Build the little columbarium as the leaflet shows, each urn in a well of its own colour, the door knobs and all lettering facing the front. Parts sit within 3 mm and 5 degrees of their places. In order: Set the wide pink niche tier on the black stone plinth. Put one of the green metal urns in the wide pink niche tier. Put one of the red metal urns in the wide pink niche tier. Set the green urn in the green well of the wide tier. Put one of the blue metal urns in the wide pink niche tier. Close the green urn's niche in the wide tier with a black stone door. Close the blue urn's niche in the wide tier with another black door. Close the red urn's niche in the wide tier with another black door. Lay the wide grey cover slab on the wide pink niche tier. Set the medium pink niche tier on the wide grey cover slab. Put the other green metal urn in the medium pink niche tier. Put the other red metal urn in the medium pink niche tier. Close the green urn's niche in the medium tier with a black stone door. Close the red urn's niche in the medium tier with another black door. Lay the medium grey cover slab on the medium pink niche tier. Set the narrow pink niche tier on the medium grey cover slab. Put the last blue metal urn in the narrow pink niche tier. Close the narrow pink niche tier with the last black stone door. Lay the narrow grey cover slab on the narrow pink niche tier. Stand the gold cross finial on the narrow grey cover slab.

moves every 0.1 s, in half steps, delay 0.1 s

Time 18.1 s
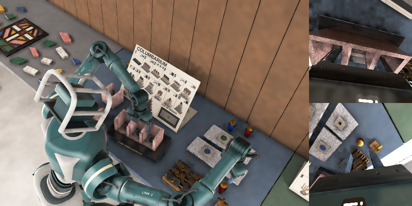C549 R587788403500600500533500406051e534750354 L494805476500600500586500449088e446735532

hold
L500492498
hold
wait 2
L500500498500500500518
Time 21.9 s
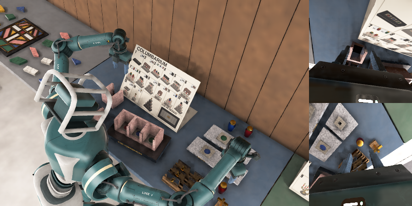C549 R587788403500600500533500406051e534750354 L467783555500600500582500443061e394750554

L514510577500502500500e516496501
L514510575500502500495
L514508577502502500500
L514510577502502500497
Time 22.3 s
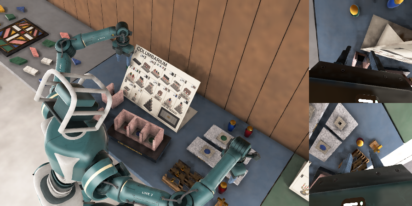C549 R587788403500600500533500406051e534750354 L469785571500600499581500442056e398750554

L514512575
L512514575
L512516573502500500500
L512518567502502500497
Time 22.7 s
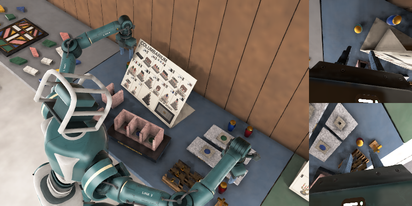C549 R587788403500600500533500406051e534750353 L472785587501600499581499441053e406750554

L509518553
L506516538
L503516522
hold
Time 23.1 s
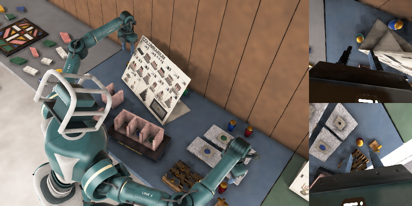C549 R587788403500600500533500406051e534750353 L474786596502600499580498440050e414750554

hold
L494512502
L488508497
L476498491
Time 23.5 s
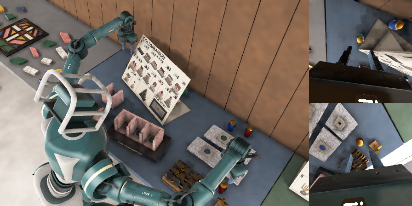C549 R587788403500600500533500406051e534750353 L473786596502600499580498440050e414750554

L471484482504500500492
L473482484510506495500
L482494495515510491487
L494504502515512487500
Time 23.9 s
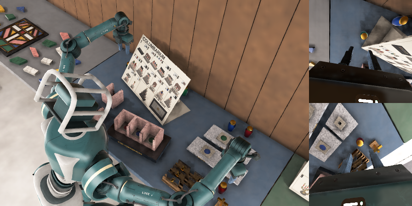C549 R587788403500600500533500406051e534750354 L467784594504600505578500438038e404751555

L500510506515514485492
L502512508517514485500
L503512510517514485493
L505512510515514485500
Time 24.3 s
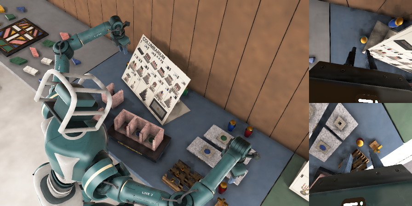C549 R587788403500600500533500406051e534750354 L467786595516597516571500430023e395754555

L505514510515514483492
L508516508515514483500
L508514508513512483496
L510516509513512483500
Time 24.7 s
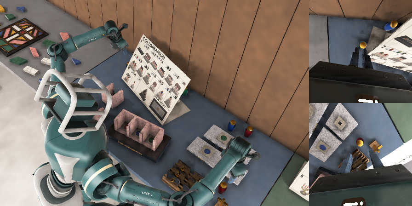C549 R587788403500600500533500406051e534750354 L469790597530592525564500423007e387759555

L514520509513514483495
L522526509513514483500
L530530508511510485500
L536532502507506488500
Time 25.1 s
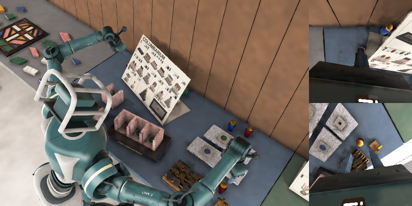C549 R587788403500600500533500406051e534750354 L472794599544585530556500417000e381763554

L536530498504504492500
L530522498502504496500
L520516499502502498500e508494500
hold
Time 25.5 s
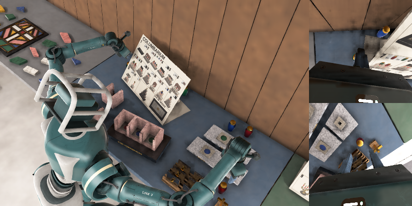C549 R587788403500600500533500406051e534750354 L479800599549582530553500415000e383765555

hold
hold
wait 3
L500502502
L502502502
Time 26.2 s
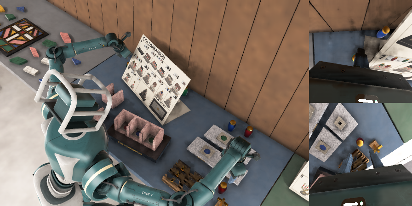C549 R587788403500600500533500406051e534750354 L480800599549581531553500415000e383764555

hold
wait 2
L500500498
L502500494
L504500492
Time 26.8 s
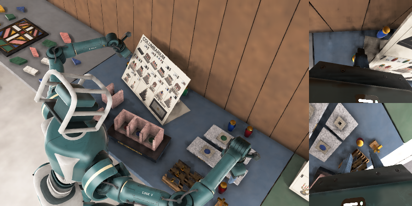C549 R587788403500600500533500406051e534750354 L480801599549581531553500415000e384764555

L507500490
L507500490
L507500490
L503500490
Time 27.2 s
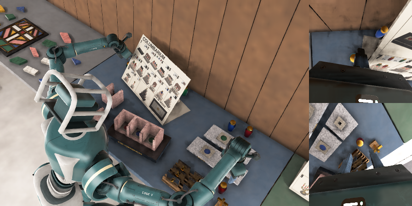C549 R587788403500600500533500406051e534750354 L481801597549581531553500415000e384764555

L499500490500498500500
L499500490500496498500
L499500488500496500500
L497500488
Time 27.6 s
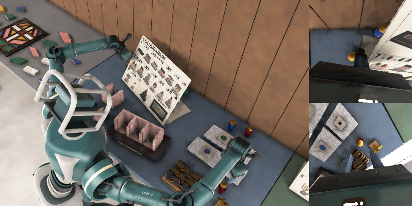C549 R587788403500600500533500406051e534750354 L481801595549581532554500416000e383764555

L497500490500498500500
L497500490500496498500
L497500488
L499500488500498500500
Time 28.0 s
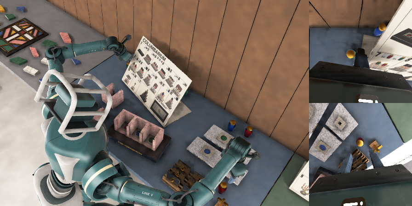C549 R587788403500600500533500406051e534750354 L481801593548581533557500418000e382764554

L499500490500496502500
L499500490
L499500490500498500500
L499500488
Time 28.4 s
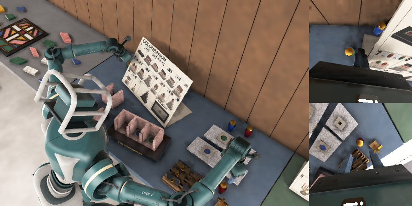C549 R587788403500600500533500406051e534750354 L480801590547581534558500419000e382764554

L499500488500496500500
L499500490
L499500490500498500500
L499500490500496500500
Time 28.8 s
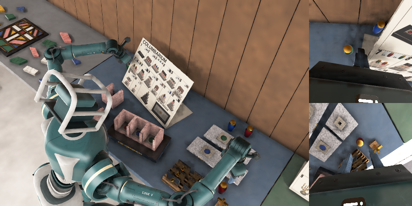C549 R587788403500600500533500406051e534750354 L480801588546581535560500420000e381764554

L499500488
L499500488500498500500
L499500490
L499500490500496500500
